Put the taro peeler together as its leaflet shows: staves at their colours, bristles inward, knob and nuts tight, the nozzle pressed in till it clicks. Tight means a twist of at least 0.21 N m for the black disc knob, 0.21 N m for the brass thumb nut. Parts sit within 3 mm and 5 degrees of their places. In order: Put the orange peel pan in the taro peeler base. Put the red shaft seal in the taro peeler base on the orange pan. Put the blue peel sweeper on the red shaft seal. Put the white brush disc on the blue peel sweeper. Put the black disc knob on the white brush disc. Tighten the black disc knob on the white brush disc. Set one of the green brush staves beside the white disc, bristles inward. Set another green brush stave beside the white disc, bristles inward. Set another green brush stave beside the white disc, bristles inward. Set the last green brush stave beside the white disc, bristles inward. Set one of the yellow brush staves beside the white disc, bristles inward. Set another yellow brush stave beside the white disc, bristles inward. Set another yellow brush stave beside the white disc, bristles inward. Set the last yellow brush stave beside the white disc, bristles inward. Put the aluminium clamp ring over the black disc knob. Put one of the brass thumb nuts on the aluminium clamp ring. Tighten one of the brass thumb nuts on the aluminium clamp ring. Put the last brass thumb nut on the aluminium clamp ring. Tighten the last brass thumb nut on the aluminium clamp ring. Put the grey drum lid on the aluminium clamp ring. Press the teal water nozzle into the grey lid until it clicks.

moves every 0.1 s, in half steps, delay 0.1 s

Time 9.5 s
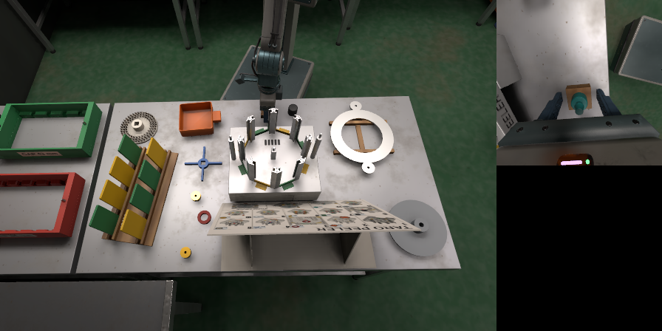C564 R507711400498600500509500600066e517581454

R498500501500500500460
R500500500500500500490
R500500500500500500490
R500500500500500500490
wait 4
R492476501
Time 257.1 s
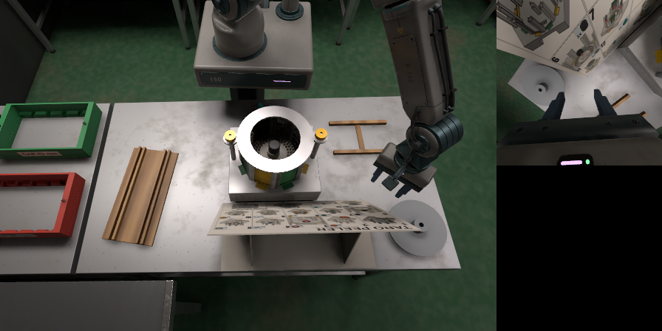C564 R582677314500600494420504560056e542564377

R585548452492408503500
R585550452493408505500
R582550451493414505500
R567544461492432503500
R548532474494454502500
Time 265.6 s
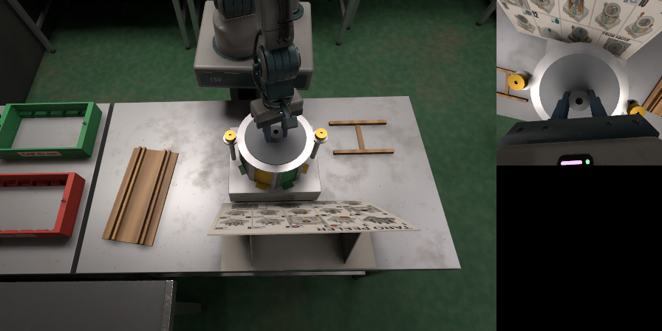C564 R513664347504599488406500467035e496530400

hold
hold
hold
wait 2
R500468500
R501438502
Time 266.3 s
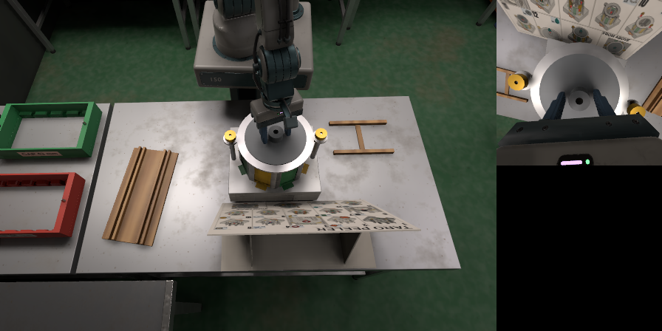C564 R513663347504599488406500467054e496530400

R501432502
R501450502
R501474497
hold
hold
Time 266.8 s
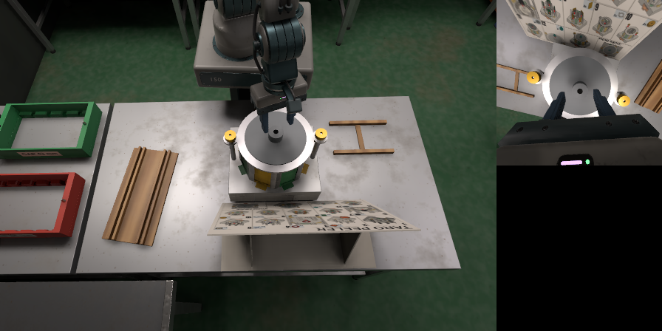C564 R513651348504599487406500467054e493526412

hold
hold
B499500500
B493500500
B480500500
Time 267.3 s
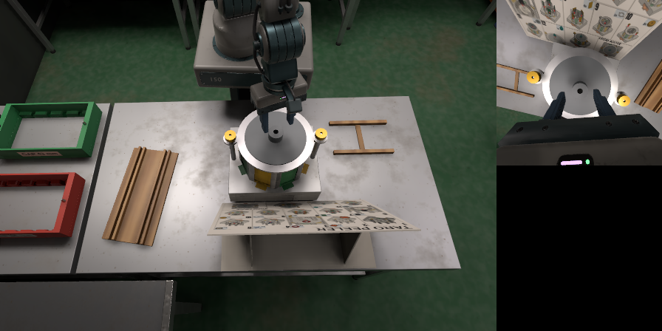C564 R514651348504599488406500467054e493526412

B465500499
B452500496
B443501495
B438501495
B437501497
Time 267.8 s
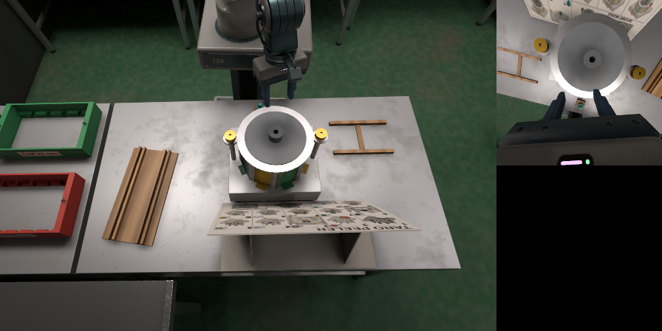C564 R515651369504599488406500467054e495526431

B439501499
B445501499
B454501500
B467501501
B482501502
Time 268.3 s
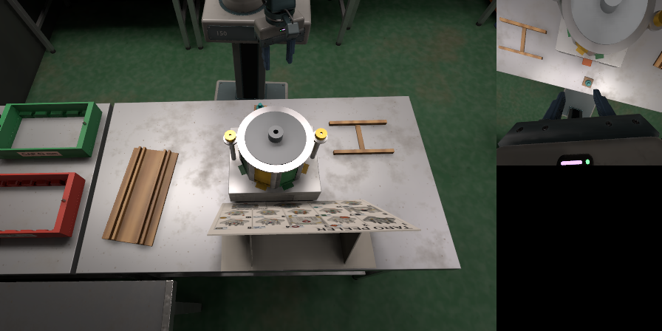C564 R516651398504599487406499467054e496526460

hold
hold
hold
hold
hold
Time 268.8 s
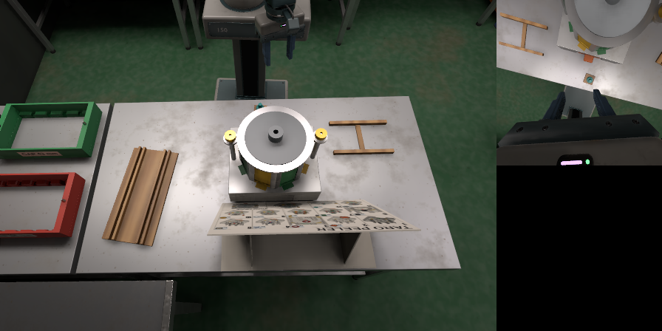C564 R517651400504599488406500467054e497526465

hold
R489538500503502501492 B500500500
R479578501507504502500
R468612501510504503500
R464622500510504503500
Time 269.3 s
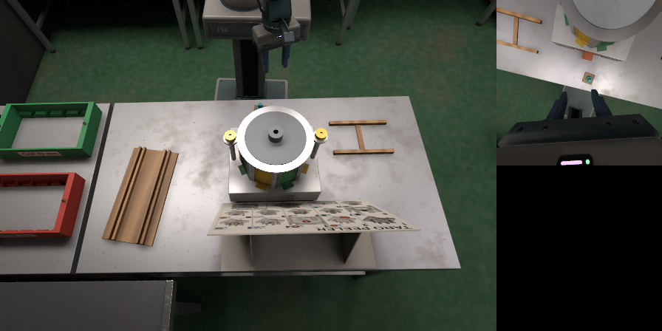C564 R514661400503600491405500468046e498528457

R463624503508504504500
R467614502507506502500
R474592499507504502500
R480566499
R490534497
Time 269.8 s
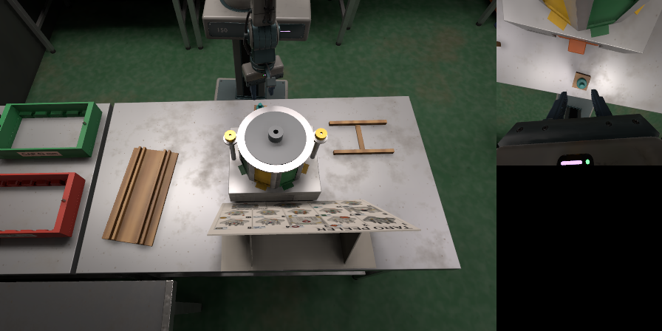C564 R506690400501600498404500472046e500544427

R497512499
R500500500
hold
R500504500501502502500
R497534499
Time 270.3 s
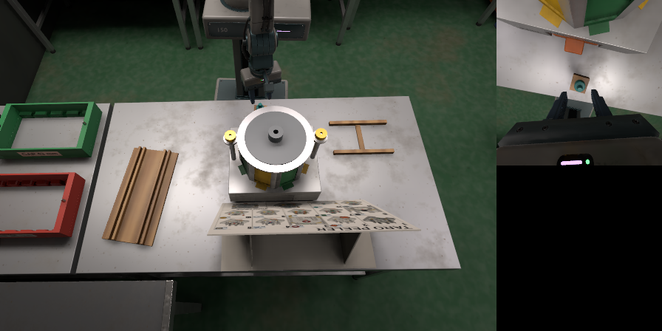C564 R505693400500600498404500472046e500548423

R497566499
R496570499
R498554501
R499528503
R499512503
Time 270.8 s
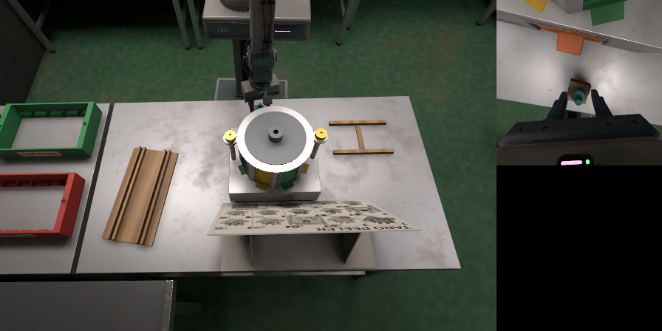C564 R505706400500600499404499473046e502558412

hold
hold
R500498500500500500460
R500500500500500500460
R500500500500500500460
